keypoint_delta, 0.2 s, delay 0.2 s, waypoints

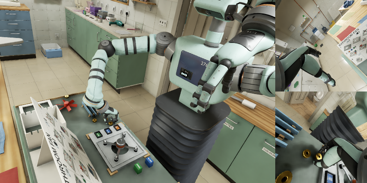R -53 635 730, 0 100 0, 93 0 36, 14, tips 13 20 104, 13 57 105, 5 37 62. L 151 144 263, 0 100 0, 76 0 65, 81, tips 13 10 103, 18 -89 104, 3 -90 105. Base. Camera 1512, 7 51 86, 99 -14 0

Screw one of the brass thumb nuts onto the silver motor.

R499500500498500498506500502t499500501i500502501m500500501 L500500500500500500500500500 B500501500
